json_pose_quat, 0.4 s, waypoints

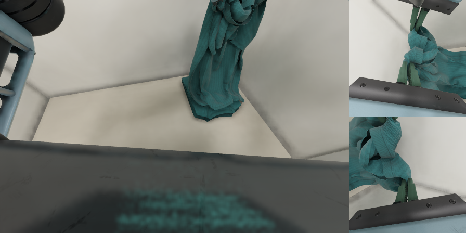R 711 -240 1281, 76 16 -63, 60 22 77, 4. L 665 -114 1280, 77 -42 -48, -60 -21 -78, 6. Base. Camera 141 5 1374, 53 4 -85, 7 -100 0
{"right": {"position": [0.711, -0.240, 1.281], "rotation": [0.285, 0.535, 0.727, 0.321], "gripper": 0.004}, "left": {"position": [0.665, -0.114, 1.280], "rotation": [0.146, -0.605, 0.611, -0.490], "gripper": 0.006}, "base": [0.000, 0.000, 0.000]}

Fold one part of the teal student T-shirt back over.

{"right": {"position": [0.680, -0.242, 1.307], "rotation": [0.240, 0.531, 0.748, 0.317], "gripper": 0.000}, "left": {"position": [0.640, -0.135, 1.307], "rotation": [0.105, -0.612, 0.611, -0.491]}}
